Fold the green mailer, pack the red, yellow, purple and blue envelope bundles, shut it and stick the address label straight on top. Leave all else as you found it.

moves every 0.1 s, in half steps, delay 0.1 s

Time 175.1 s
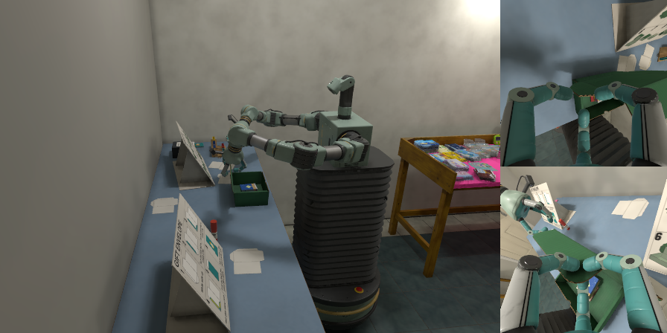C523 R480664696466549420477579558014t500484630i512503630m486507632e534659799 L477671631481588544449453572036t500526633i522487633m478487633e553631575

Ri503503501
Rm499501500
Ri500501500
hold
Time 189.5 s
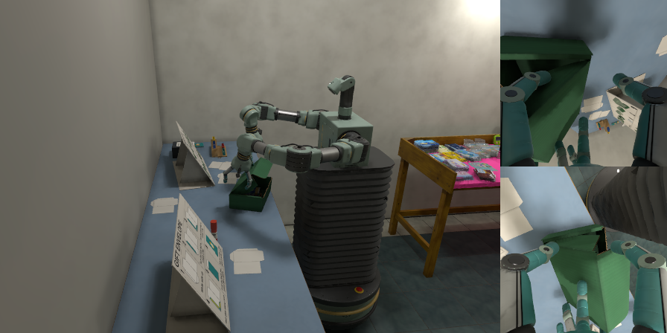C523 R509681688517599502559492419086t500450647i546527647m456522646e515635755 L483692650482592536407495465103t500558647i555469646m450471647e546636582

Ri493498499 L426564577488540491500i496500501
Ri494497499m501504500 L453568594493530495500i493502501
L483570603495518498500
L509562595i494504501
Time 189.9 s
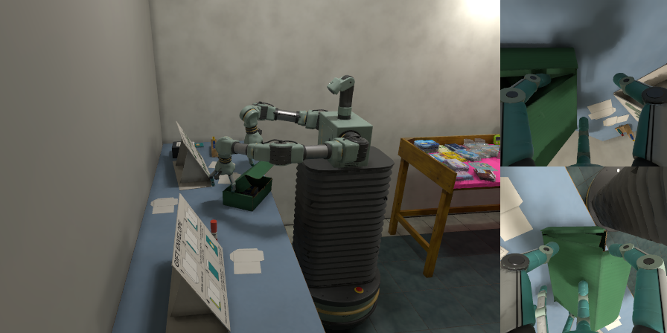C523 R509681688517599502559491420083t500450647i541527646m456525646e515635754 L469703662497595532401501489102t500558647i552468646m450471647e532641608

Ri497498500 L528552576i497504500
R502504499499500514500i490498500 L530546552i500504501
R508512498495502532500m499499501 L521534530i504506501
R514522501495500549500i499500500m499498500e502520524 L509526513i508508501
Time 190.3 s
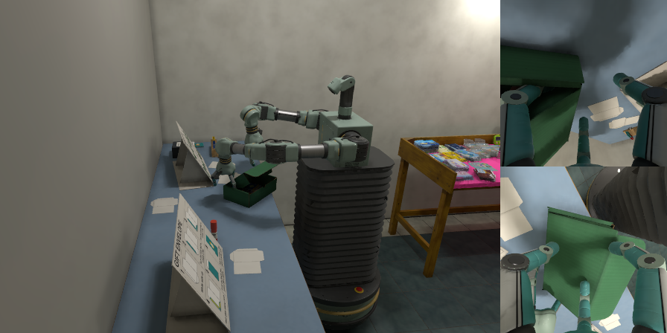C523 R510681688515599502559492420084t500450647i542525646m458527646e515636755 L471709675500595530400503494097t500558647i541466646m450471647e530644618

R514528504493500558500i501499501e501526522 Li510508501
R509534504493500558500e500522513 Li512508501
R504540503494500556500i505504502 Li515508501
R498552501494500544500i507508502 Li517509501
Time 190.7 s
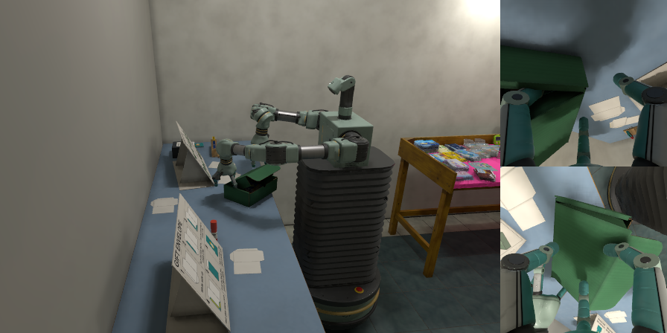C523 R511684688485599498559507420078t500450647i537518645m457525646e515638758 L472710675501595532400503494095t500558647i539467646m450471647e530645617

R496562500496500530500i510511502 Li520509501
R497558499498500517500i514514503 Li522509500
R498546501i518520505 Li524509499
Ri522523505 Li526509499
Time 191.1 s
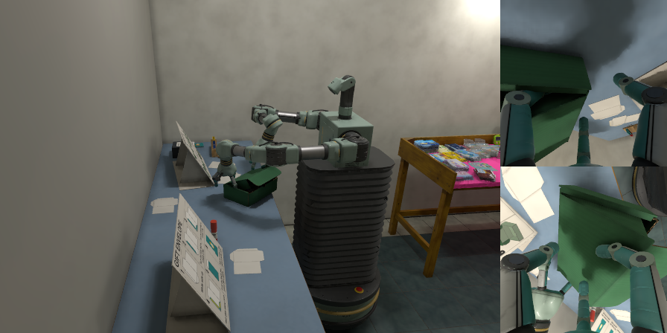C523 R510690688466594495557516420073t500450647i531511642m457525646e515641759 L472710676501594534400503494095t500558647i538467647m450471647e530646617

Ri525527505 Li528509498
Ri528529504 Li530510498
R498528501i531532503 Li532510497
R496522502i533531502 Li533510497
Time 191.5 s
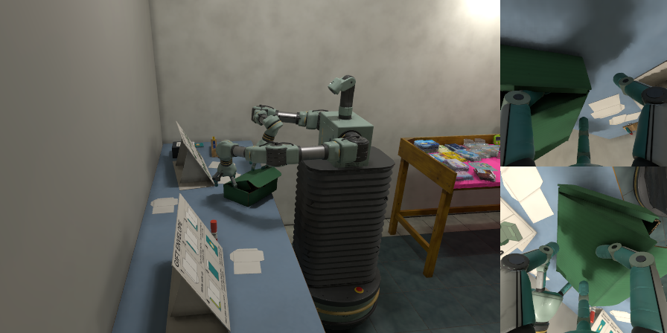C523 R510691688466594495557517420073t500450647i531511642m457525646e515641759 L472710676501594535400504494095t500558647i539467647m450471647e530647617

R492514502i534532501 L502512504i534511496
R489504504i534533500 Li536511495
R487498505i533533498 L502510504i537511494
R493498504i531532496 Li538511494
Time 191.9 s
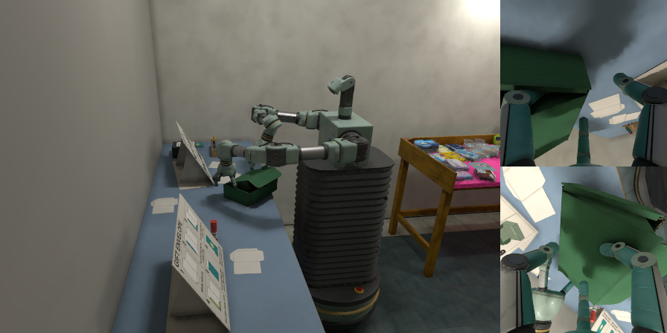C523 R508690688466594495557517420078t500450647i537517645m457525646e515640759 L472710676502593536400504494096t500558647i541467647m450471647e530647616

Ri529532495 Li538512493
Li539513492
Ri526529494 L503510501i539514492
Li540515491
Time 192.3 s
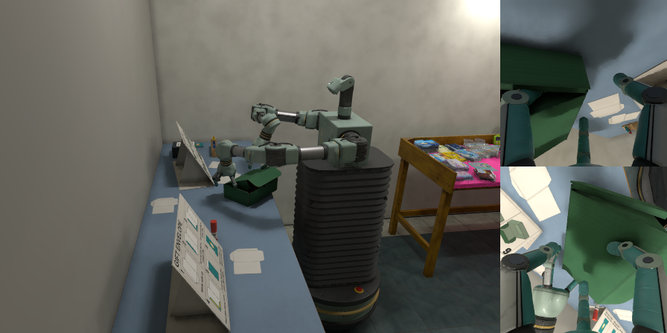C523 R506688689465594496557518420084t500450647i543524646m457525646e515639760 L472710677502593536400504494098t500558647i543465647m450471647e530647616

Li540516491
Li541517491
Ri524525495 Li541518490
R505510502 L502510495486494508500i541518490
R502508504i523525495 L503508489488490507500i541518490
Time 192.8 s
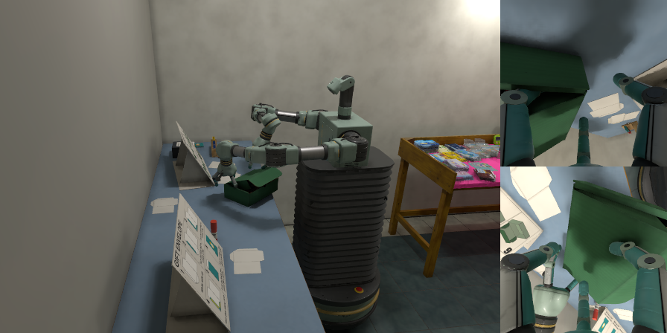C523 R506688689465593495557518420085t500450647i544526646m457525646e515639760 L472710677501593536400504493099t500558647i545464647m450471647e530647616

R499506507i523524495 L503508480488484507500
R498506508 L504508475488478507500
R496508509i522519496 L503508469486474508500
R492510511i520518496 L506508465486472508500i541517489
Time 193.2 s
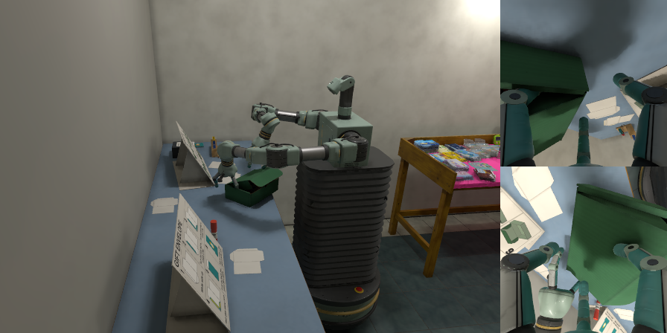C523 R505687690465593495557517420089t500450647i546534646m457525646e516639761 L473710674498593536401504484100t500558647i546465647m450471647e531647613

R489512513i519511497 L507508462488470507500
R487512514i517506498 L508508459487468505500
R485512515i515501500 L509506458489466504500i538518490
R484512513i511497501 L513506457489464504500i536519490
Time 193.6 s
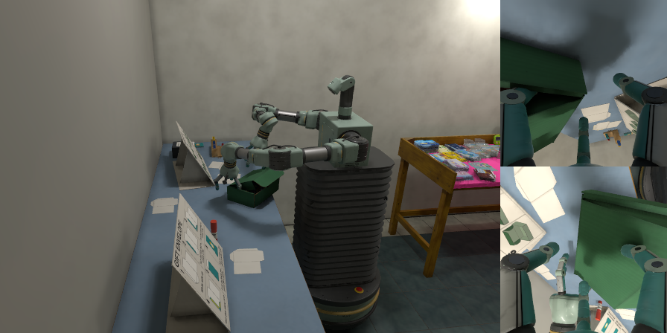C523 R503687692465594495557516419095t500450647i551543645m457525646e516639764 L474710669492594534406504467102t500558647i550463647m450471647e533646606

R482510512i507495501 L515506457489464504500
R481508511i503494501 L518506458489464504500i531519492
R480504509i498495501 L521506459489464504500i529520492
R479500507i495493501 L523506462489464504500i526521493
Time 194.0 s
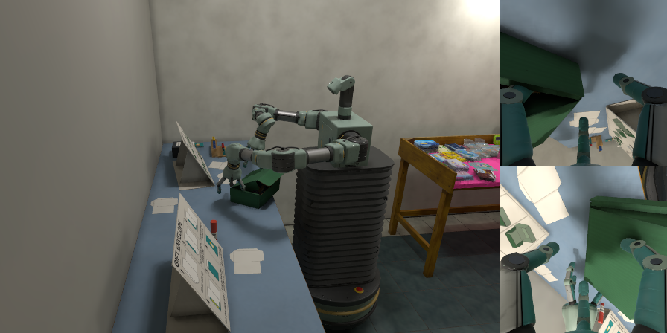C523 R499689694465594495557517419096t500450647i557536646m457525646e517640766 L476710662486594531415505448106t500558647i556463646m450471647e536645598

R480498504i490491500 L525508466489466504500i524523493
R480498504i490492500 L524508469489468504500i522524493
R481498503i492495500 L523508471489470504500i520525494
R484498504 L523508476488474502500i519526494
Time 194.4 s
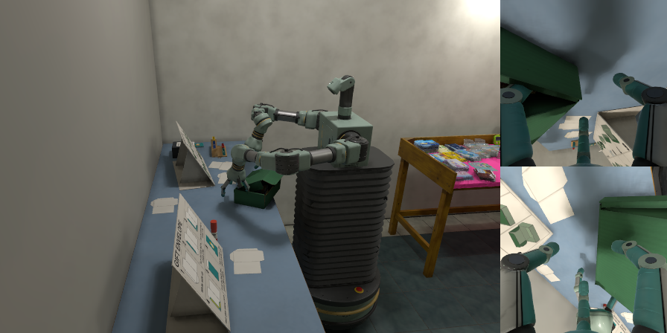C523 R496689694464593496557518420087t500450647i547527647m457525646e517640767 L480710657480594528427505432106t500558647i557463645m450471647e539644591

R486498503 L521508480488476502500i518527495
R488498502 L518508483488480502500i516528495e502484499
L513506486489486504500i515528496
Li515529496
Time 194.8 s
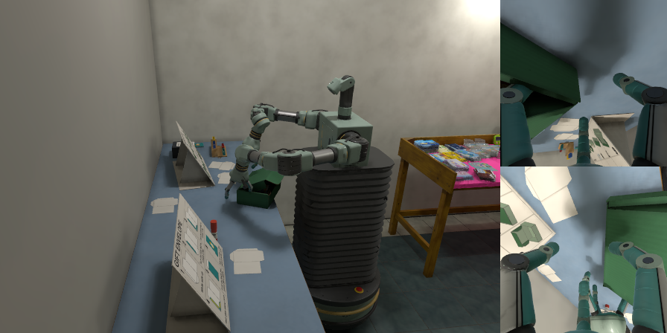C523 R493689695464593496557518420085t500450647i544526647m457525646e517640767 L483710654478594525437505422104t500558647i555465645m450471647e541644588

R500496500 Li514529496
Li513530496
L504508498i513530496
Li512530496
Li512531496
Rt500499499i500500499m499500500 Li511531496
R520494523494492494500t500499499
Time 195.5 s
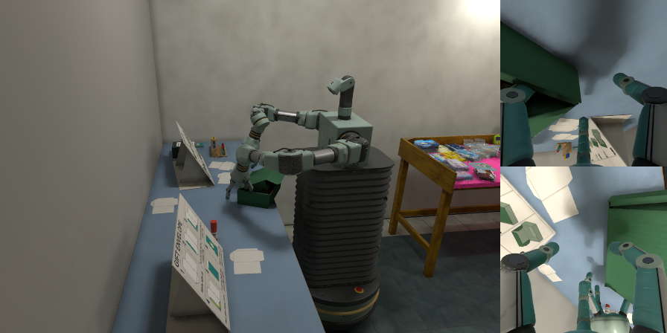C523 R492689695464593496557518420085t500450647i544526647m457525646e517640767 L483710653477594524439506421102t500558647i552467646m450471647e542643587

R546490559487478484500t500499500 Li511531496
R570488591482466476500t500498500i502501500m498501500 Li511531496
R583492607480458472500t500499500i501500500m500501500 Li511532496
R589504600479458470500t500498500i502501500m498501500 Li510532496
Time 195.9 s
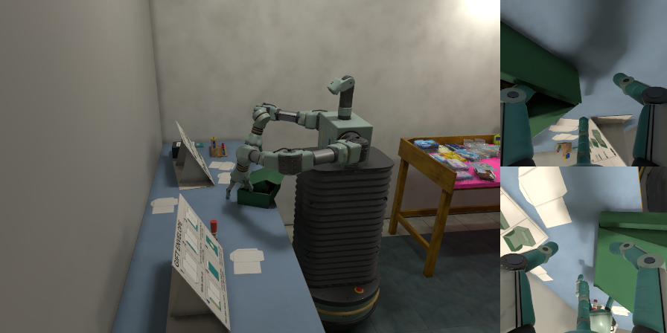C523 R500688704474595485568507427087t500448646i545526646m455526646e521643779 L484710653478594524439506421101t500558647i551467646m450471647e542643587

R593520583479458470500m499501500
R602540561480460472500
R609556541480462472500
R615566526481464474500 Li510532496
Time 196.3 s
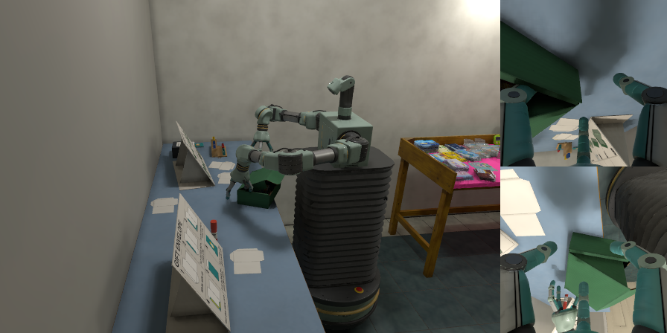C523 R517692718496595470583487446090t500447646i546526646m455526646e534651800 L484710653478594525438506421101t500558647i550468646m450471647e542643587

R616572516481464474500
R610572501485468476500
R600570487487472480500 Li510532495
R587564466490478485500
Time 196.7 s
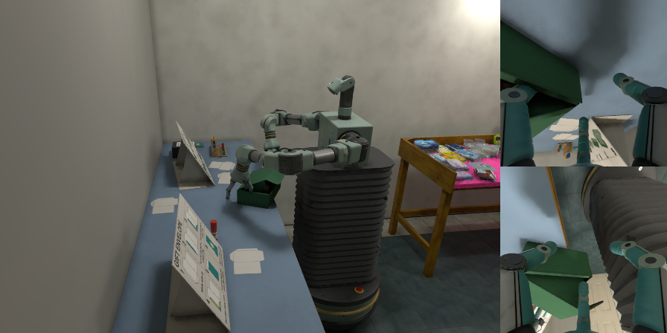C523 R537704720517591462589469466090t500447646i546526646m455526646e544661810 L484710653478594525438506421100t500558647i550468647m450471647e542643587

R575556450492484489500 Li510532495
R554544441493490492500
R531530440497494495500e463534449
R507518446
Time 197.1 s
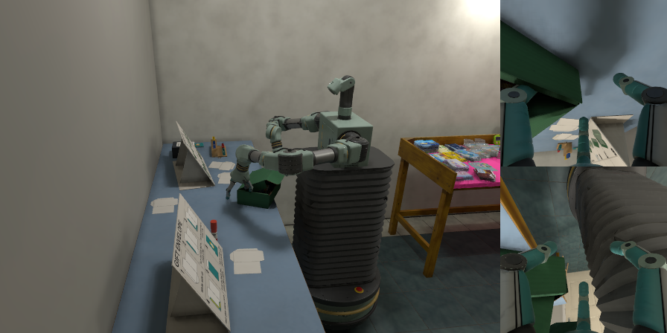C523 R549714712526587459589462476090t500447646i546526646m455526646e543670806 L484710654478594525438506421100t500558647i549469646m450471647e542643587

R493510449
R490506460 Li511531496
hold
R497498490 L501506497
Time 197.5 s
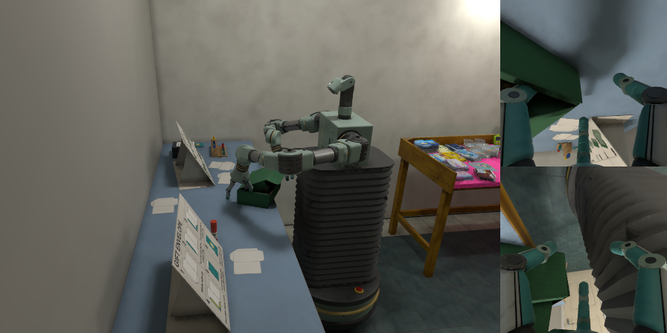C523 R548716704528587460589461477090t500447646i546526646m455526646e537674798 L484710653478594525438506421100t500558647i549469646m450471647e542643587

hold
hold
R500498500
R489498501
R478500505
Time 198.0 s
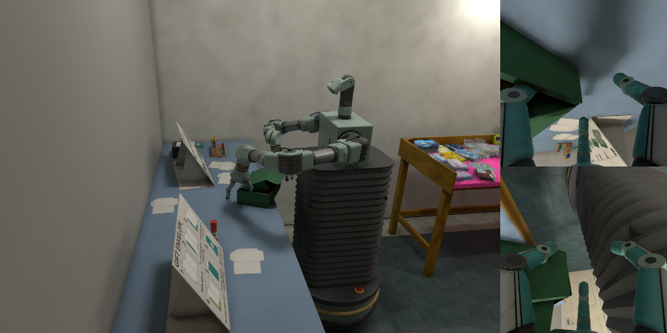C523 R548716704527587459589461477090t500447646i546526646m455526646e536674797 L484710653478594525438506421100t500558647i549469646m450471647e542643587

R469500510499500503500
R466500516498500505500
R467498523499502510500
R467496527500502512500
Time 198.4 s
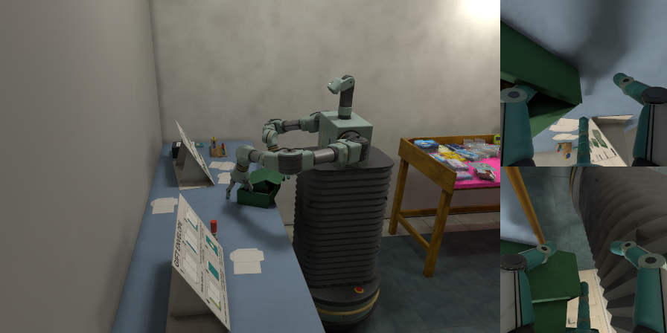C523 R542716705526587459590463477090t500447646i546526646m455527646e537673798 L484710653478594525438506421100t500558647i549469646m450471647e542643587

R466496530498504513500
R463496529498504513500m500497500 Li510532497
R466496530497504511500
R467496527499502510500
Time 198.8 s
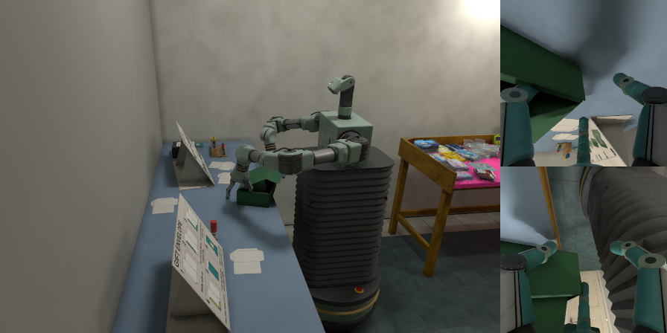C523 R536716710519589458592469476090t500447646i546526646m454527646e540671803 L484710653478594524439506421099t500558647i548470647m450471647e542643587

R464498526 Li511530496
R461498524m501496500 Li512530495
R458498523m501494500
R456498524m504491500
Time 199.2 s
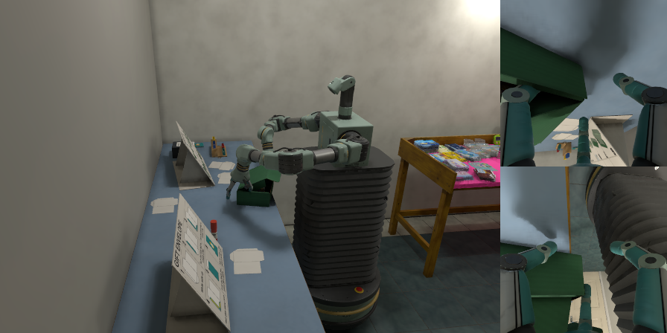C523 R531716714516589457593472477095t500447646i546526646m452535646e543669806 L484710654478594524439506421099t500558647i548470647m450471647e542643587

R457498521m504491500 Li513529495
R460498519m502491500
R465498515m502490500 Li514528495
R474498514m502489501 Li515528495
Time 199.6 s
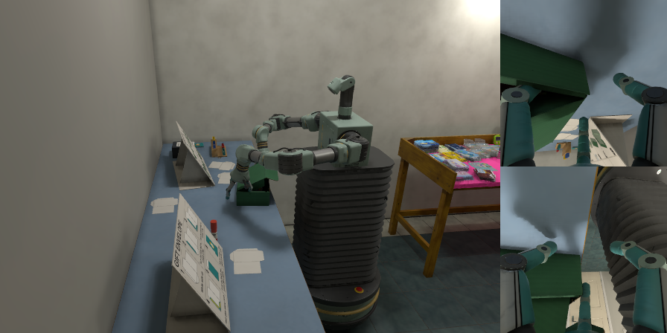C523 R524716718516589457593472476091t500447646i546526646m454530646e543667807 L483710654478594525439506421098t500558647i547471647m450471647e542643587

R493496520 Li516527495
R509494529 Li517527495
R514488542m502491500 Li517526495
R510478552 Li517526495
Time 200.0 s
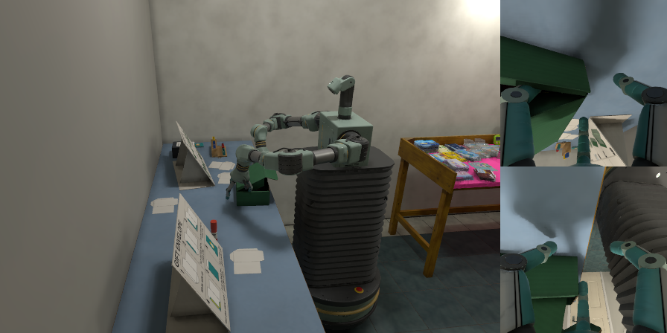C523 R522716722516589457593472476089t500447646i546526646m455523647e545666809 L483710654478594525439506421098t500558647i547471647m450471647e542643587

R503466555m499500500 Li518526495
R496456555m499506500
R491444546m499507500 Li518526495
R487440534 Li518526495
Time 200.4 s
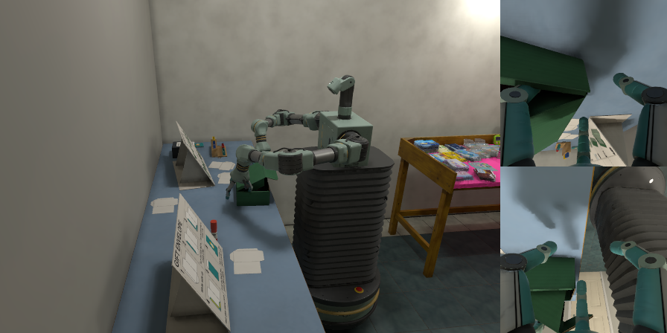C523 R522710731515589457593472475088t500447646i546526646m455523647e551662815 L483710654477594525439506421099t500558647i548470647m450471647e542643587

R492454518
R496474509m499501500 Li518526495
hold
R502496499 Li519526495
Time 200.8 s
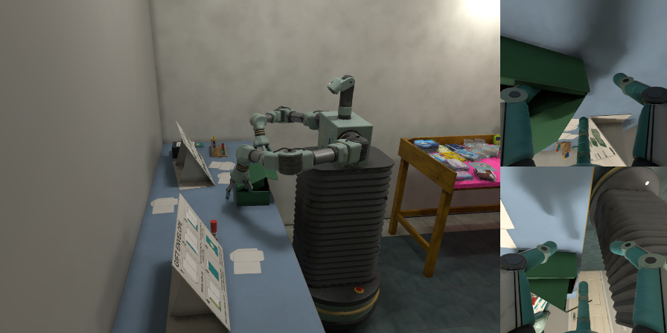C523 R521703735516589457593472476090t500447646i546526646m455526647e552658817 L483710654477594525439506421099t500558647i548470646m450471647e542643587

hold
Li519526495
hold
hold
Li518526495
hold
R501498497
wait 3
R490454490515520499500t500501500i499499500m501500500
R480412479530538497500t500505500i494497500m506497500
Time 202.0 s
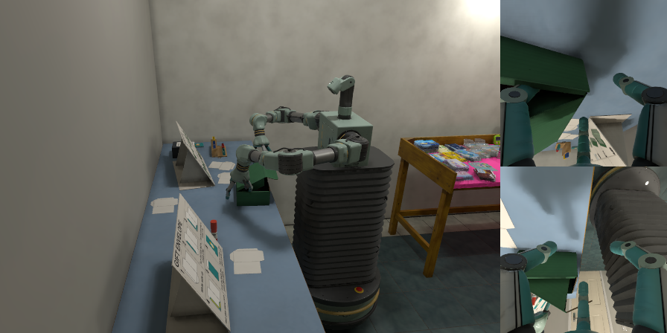C523 R520703734516589457593472476090t500447646i546526646m454526647e552658817 L483710654477594524439506421100t500558647i549470647m450471647e542643587

R470382466539552497500t500503500i498499500m502499500
R469386455541554496500t500504500i494497500m505497499
R470406437540552494500t500500501i501500500m499501500
R472430415538548495500t500499500
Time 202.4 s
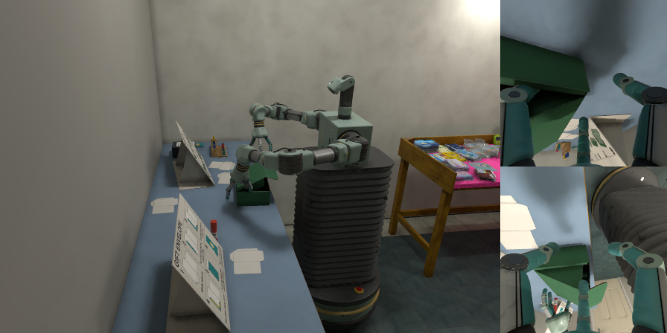C523 R516688730508595471583477448082t500450646i542524646m458524647e541649808 L483710654477594525439506421100t500558647i549469647m450471647e542643587

R476452393535542497500t500499500m498501500
R479466377530538497500 Li518526495
R483480373526532497500
R488492377521526497500
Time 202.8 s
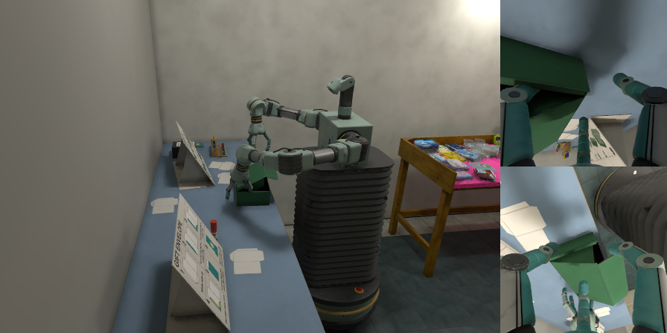C523 R511678715506599491565489425084t500450647i543524646m457525647e524638786 L483710654477594524439506421100t500558647i549469647m450471647e542643587

R495508387513518500500
R503518396
R507532417
R509536438 L504506498
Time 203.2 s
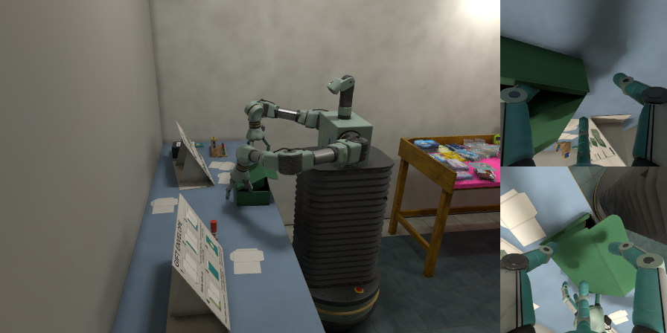C523 R509679694506600500555496416084t500450647i543525646m457525646e516635762 L483710653477594524439506421100t500558647i549469647m450471647e542643587

R507528467 L507496496
L509482495
L511472494
R503498501 L511466494
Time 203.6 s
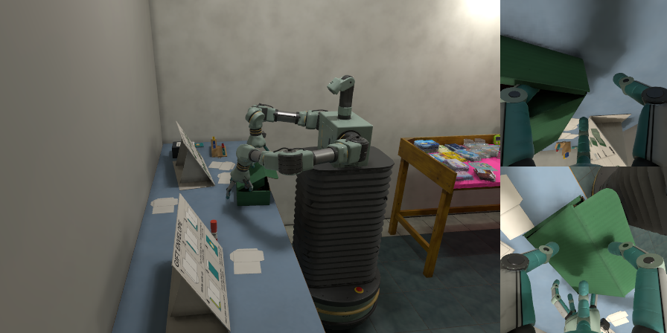C523 R510684686506600500555496416084t500450647i543525646m457525646e515638755 L484709653477594524439506421100t500558647i550470647m450471647e542642586

L511464492
L512462489
L507462480i514521495
L502462470i512519495
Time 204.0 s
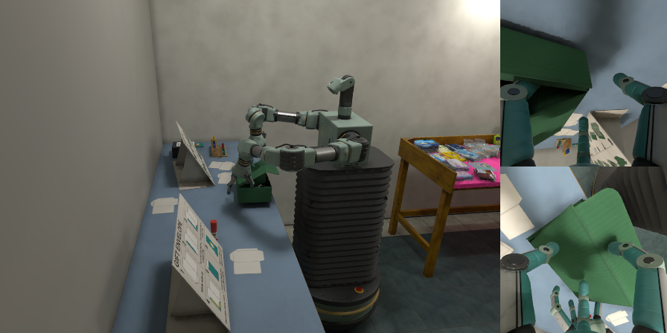C523 R510684686506600499555496416084t500450647i543525646m457525646e515638755 L485703652477594524439505421101t500558647i556477646m450471647e543638585

L492468456i509516496
L478476448490506503500i507514497
L455486454492518502500i505511498
L429496470492532502500i503509498
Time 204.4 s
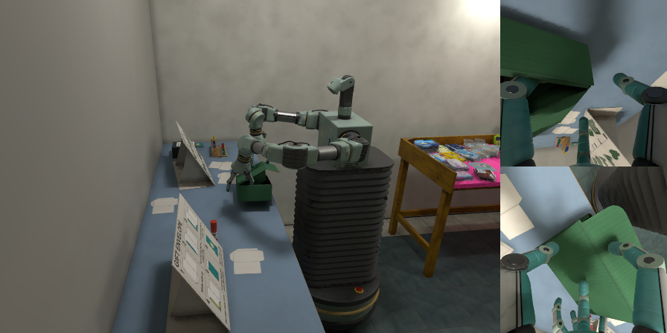C523 R510684686506600499555496416084t500450647i544525646m457525646e515638755 L484697646476595522439503421103t500558647i560483645m450471647e546634582

L414504497493544504500i501508498
L411512521493550504500i500507499
L429522550496556505500i500506499
L450530575496558505500i500505500
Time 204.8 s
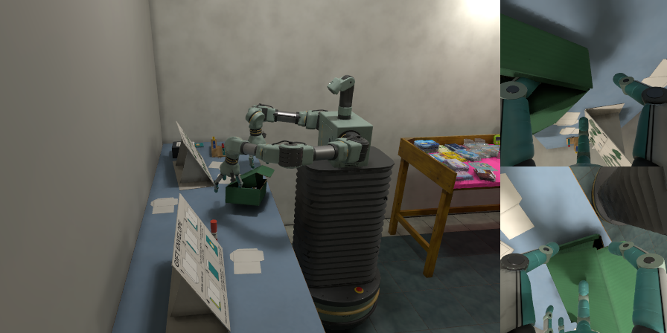C523 R510684686506600500555496416084t500450647i544525646m457525646e515638755 L471697643482595526423503436101t500558647i558482645m450471647e541636590

L469538594496560505500i500505500
L484540604496560505500i500505500
L498542606496556505500i501506500
L510540597495550507500i502506500
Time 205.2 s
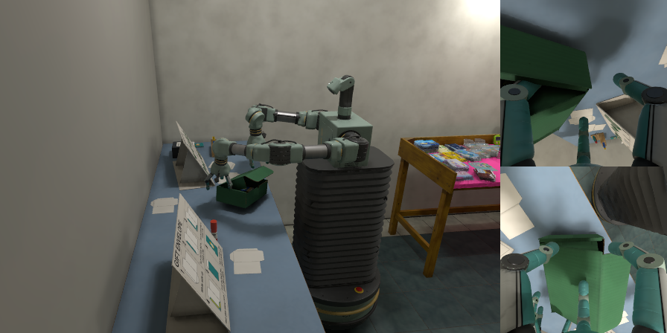C523 R510684686506600500555496416084t500450647i544525646m457525646e514638755 L463703657492595531406504466100t500558647i553476647m450471647e532641608

L521538589496544509500i502506500
L528536576496538509500i504507499
L523526551498526508500
L514516526
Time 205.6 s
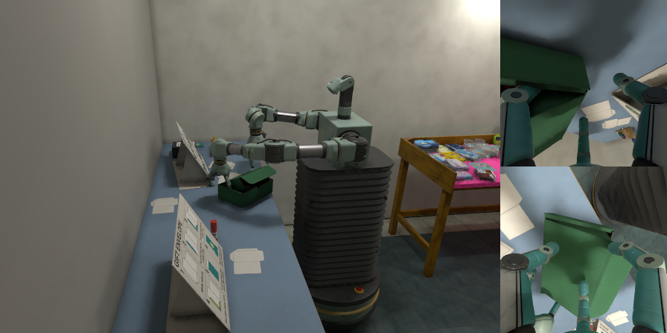C523 R510684686506600499555496416084t500450647i544525646m457525646e515638755 L466709673501595533400504493098t500558647i546468647m450471647e529645622

Li508510500
Li509511500
L501506502496500509500i510511500
hold
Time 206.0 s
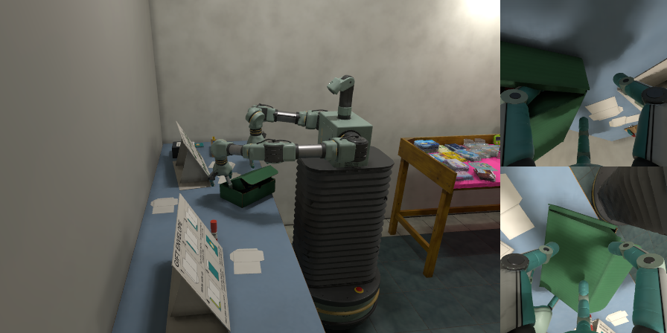C523 R510684686506600499555496416084t500450647i544525646m457525646e515638755 L467710676504594533400504498099t500558647i545467646m450471647e529646625

Li511512500
Li511513499
Li512513499
hold
Li513514499
R503498501
Li514515499
hold
Li515516499
Li515516498
R489502513498494501500 Li516517498
R466510534495486498500
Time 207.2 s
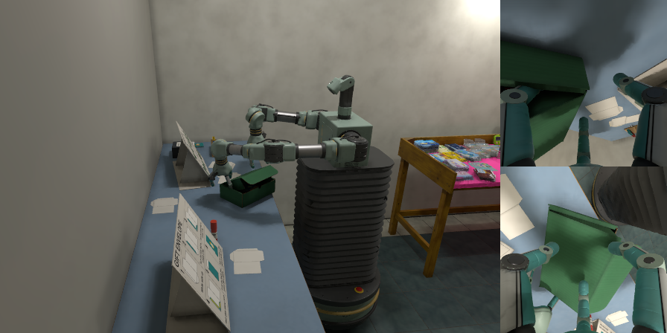C523 R510684686506600499555496416084t500450647i544525646m457525646e515638755 L467710676504594533400505498099t500558647i547467647m450471647e528646625

R445520553490478499500 Li517518498
R436530562490476499500
R439536559491478500500 Li517519497
R446540548493484499500 Li517519497
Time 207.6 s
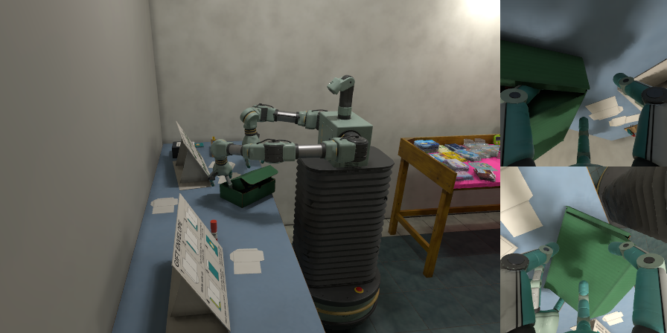C523 R503687693507600496563492423084t500450647i544525646m457525646e516640763 L467710676504594533400505498099t500558647i548468647m450471647e528646625

R453544539496488500500 L500506500i518520497
R460548531496490500500 Li518520497
R468548524 Li519521496
R477542517
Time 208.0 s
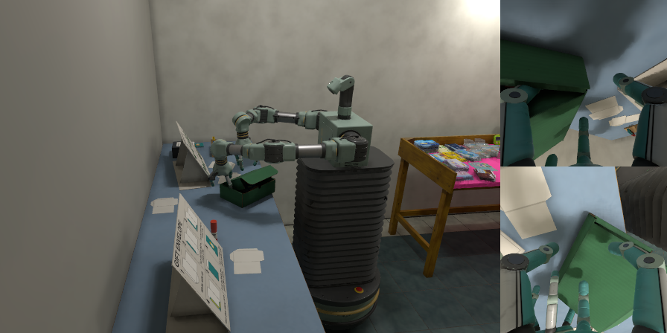C523 R494695701508599493570489429084t500450647i544525646m457525646e517645769 L467710676505594533400506498099t500558647i548468647m450471647e528646625

R487534509 Li519522496
R493526504 Li520522496
R497522499
R501518497 Li520523495
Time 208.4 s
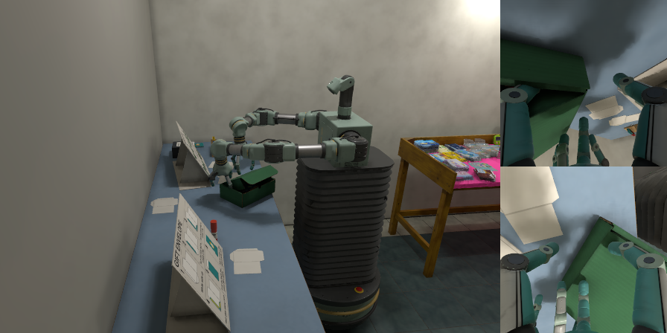C523 R490702703508599492571489430084t500450647i544525646m457525646e518648770 L468710676505594534400506498099t500558647i548469647m450471647e528646625

R501516497 Li520523495
Li521523495
Ri498501502 Li521523495
Rm498501501 Li522524495
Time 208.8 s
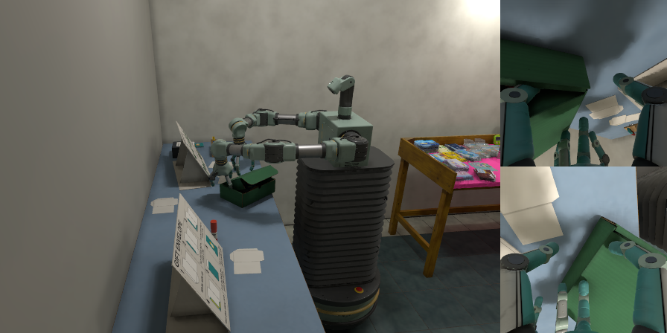C523 R490703703509599492570488430084t500450647i545525645m458525646e518649770 L468710676505594534400506499099t500558647i548469647m450471647e528646625

hold
Ri497500502
Rm498500501 Li522524494
R504516498502500504500
Ri497500502m497500501 L499502498
Ri496500502 L502492495
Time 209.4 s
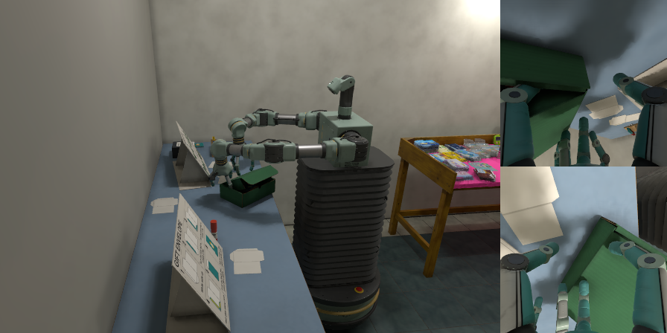C523 R490703703510599492571487430084t500450647i545525646m458525646e517649770 L468710676505594534400506499099t500558647i549469647m450471647e528647625

R505518497 L502482492
R505520497m497500501 L501474490
L500470488
L496466484
